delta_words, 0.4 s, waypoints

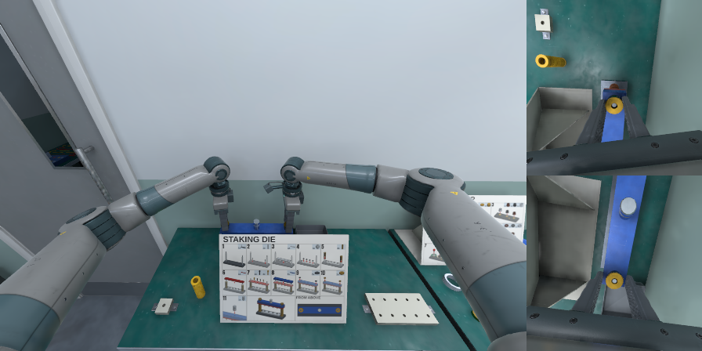R 100 570 507, 0 100 0, 0 0 100, 46. L -156 569 510, -1 100 0, -19 0 98, 34. Base. Camera 1549, 0 55 84, 100 0 0

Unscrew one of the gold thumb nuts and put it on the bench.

R right 0 L right 0 ccw 13 close 3 B500500500
